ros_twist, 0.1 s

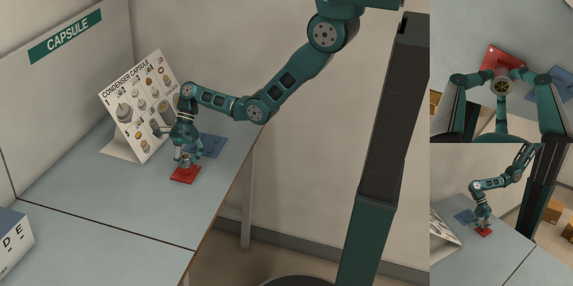R 517 -11 65, 0 0 -100, -1 -100 0, 36, tips 0 -25 152, 23 13 152, -23 13 152. Base. Camera -86 1129 1056, 32 -75 -58, -92 -40 0

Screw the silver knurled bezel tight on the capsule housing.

twist: {linear: {x: -0.004, y: 0.003, z: 0.005}, angular: {x: -0.01, y: -0.04, z: -2.05}}
gripper: {position: 0.021}
thumb: {thumb_x: 0.000, thumb_y: 0.000, thumb_z: 0.000}
index: {index_x: 0.000, index_y: 0.000, index_z: 0.000}
middle: {middle_x: 0.000, middle_y: 0.000, middle_z: 0.000}
cmd_vel: {linear: {x: 0.000, y: 0.000}, angular: {z: 0.00}}
